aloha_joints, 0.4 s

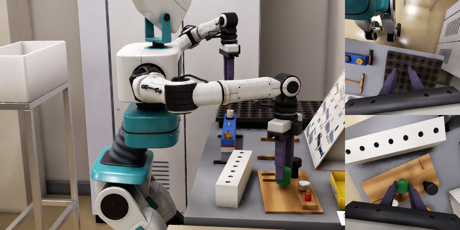R joints 104 69 -102 92 -85 91 -125, 461 -427 53, 0 0 -100, 55 84 0, 39. L joints 117 70 -88 124 -67 107 -108, 329 293 172, 0 0 -100, -24 97 0, 38. Torso joints 274. Base. Camera 252 -1898 615, -7 96 -25, 100 7 -3
[2.036, 1.215, -1.532, 2.167, -1.162, 1.864, -1.886, 0.30, 1.813, 1.203, -1.779, 1.601, -1.480, 1.587, -2.175, 0.31, 0.274, 0.000, 0.000, 0.000]

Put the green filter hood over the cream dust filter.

[2.040, 1.213, -1.529, 2.162, -1.157, 1.869, -1.886, 0.30, 1.983, 1.155, -1.758, 1.651, -1.387, 1.745, -2.176, 0.00, 0.271, 0.000, 0.000, 0.000]
